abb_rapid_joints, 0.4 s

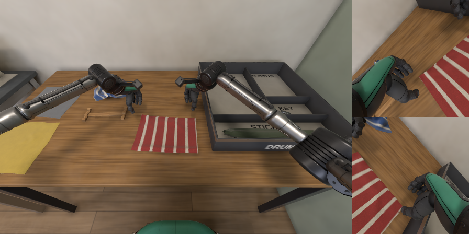R joints 58 26 -54 85 41 -72 30, 591 -66 101, -9 2 -100, 96 28 -8, 46, tips 15 17 124, 21 78 126, 4 78 126, -13 77 122, -28 80 110. L joints 66 48 -68 93 56 -61 34, 575 178 100, -8 -2 -100, -97 22 7, 47, tips 15 -16 124, 21 -78 125, 4 -78 125, -13 -78 122, -28 -81 109. Torso joints 282. Base. Head 0 43. Camera 119 0 535, 67 0 -74, 0 -100 0
T_ROB_R: MoveAbsJ [57.8,25.5,-53.8,84.7,41.2,-72.2,29.7], vmax, fine, tool0;
T_ROB_R: g_MoveTo 46.0;
T_ROB_R: Set_thumb [15.0,16.6,124.5];
T_ROB_R: Set_index [21.0,77.6,125.6];
T_ROB_R: Set_middle [3.9,77.6,125.9];
T_ROB_R: Set_ring [-12.7,77.1,121.7];
T_ROB_R: Set_little [-27.6,79.7,109.6];
T_ROB_L: MoveAbsJ [66.2,47.7,-68.2,93.4,55.7,-61.4,33.6], vmax, fine, tool0;
T_ROB_L: g_MoveTo 46.9;
T_ROB_L: Set_thumb [14.6,-16.2,124.2];
T_ROB_L: Set_index [21.2,-78.1,125.0];
T_ROB_L: Set_middle [3.8,-78.2,125.4];
T_ROB_L: Set_ring [-12.9,-78.1,121.9];
T_ROB_L: Set_little [-27.6,-80.9,109.2];
Set_torso [281.6];
Set_base [0.0,0.0,0.0];
Set_head [-0.1,42.9];

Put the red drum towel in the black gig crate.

T_ROB_R: MoveAbsJ [57.6,26.8,-54.2,85.2,46.4,-66.7,15.9], vmax, fine, tool0;
T_ROB_R: g_MoveTo 49.9;
T_ROB_R: Set_thumb [15.0,14.2,124.4];
T_ROB_R: Set_index [21.0,79.6,125.5];
T_ROB_R: Set_middle [3.9,79.5,125.8];
T_ROB_R: Set_ring [-12.7,79.0,121.7];
T_ROB_R: Set_little [-27.5,81.4,109.5];
T_ROB_L: MoveAbsJ [63.6,54.2,-68.1,102.6,60.1,-55.7,21.0], vmax, fine, tool0;
T_ROB_L: g_MoveTo 49.8;
T_ROB_L: Set_thumb [14.7,-14.9,124.2];
T_ROB_L: Set_index [21.2,-78.8,124.9];
T_ROB_L: Set_middle [3.8,-78.9,125.4];
T_ROB_L: Set_ring [-12.9,-80.2,121.9];
T_ROB_L: Set_little [-27.6,-81.4,109.1];
Set_base [0.1,0.0,0.0];
